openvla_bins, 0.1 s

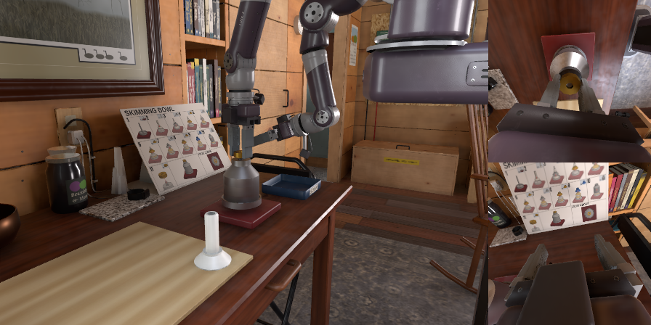R 59 -76 1076, -79 26 56, 52 -20 83, 94. L -9 -27 855, 1 97 23, 70 16 -70, 36. Base. Camera 1103, -1 -97 -23

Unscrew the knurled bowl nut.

128 128 128 128 128 128 255 128 128 128 128 86 118 69 128 128 128
